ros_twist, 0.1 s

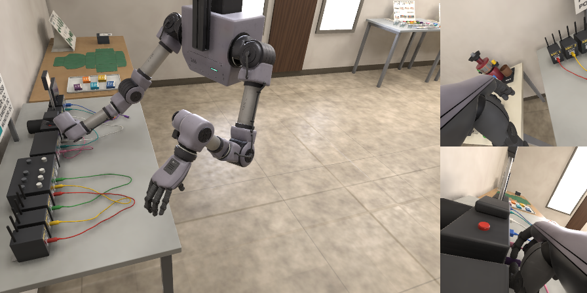R 491 -549 34, 10 -35 -93, -67 -72 20, 0, tips 15 36 109, 22 55 109, 5 45 62, -12 43 55, -28 40 50. L 521 322 263, 0 0 -100, -100 0 0, 96, tips 15 12 123, 26 -106 124, 5 -106 125, -16 -106 122, -40 -102 103. Base. Camera 890 858 897, -61 -55 -57, -71 71 6

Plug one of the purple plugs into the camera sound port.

right_twist: {linear: {x: 0.000, y: 0.000, z: 0.000}, angular: {x: 0.00, y: 0.00, z: 0.00}}
right_gripper: {position: 0.000}
right_thumb: {thumb_x: 0.000, thumb_y: 0.000, thumb_z: 0.000}
right_index: {index_x: 0.000, index_y: 0.000, index_z: 0.000}
right_middle: {middle_x: 0.000, middle_y: 0.000, middle_z: 0.000}
right_ring: {ring_x: 0.000, ring_y: 0.000, ring_z: 0.000}
right_little: {little_x: 0.000, little_y: 0.000, little_z: 0.000}
left_twist: {linear: {x: 0.000, y: 0.000, z: 0.000}, angular: {x: 0.00, y: 0.00, z: 0.00}}
left_gripper: {position: 0.096}
left_thumb: {thumb_x: 0.000, thumb_y: 0.000, thumb_z: 0.000}
left_index: {index_x: 0.000, index_y: 0.000, index_z: 0.000}
left_middle: {middle_x: 0.000, middle_y: 0.000, middle_z: 0.000}
left_ring: {ring_x: 0.000, ring_y: 0.000, ring_z: 0.000}
left_little: {little_x: 0.000, little_y: 0.000, little_z: 0.000}
cmd_vel: {linear: {x: 0.000, y: 0.000}, angular: {z: 0.00}}
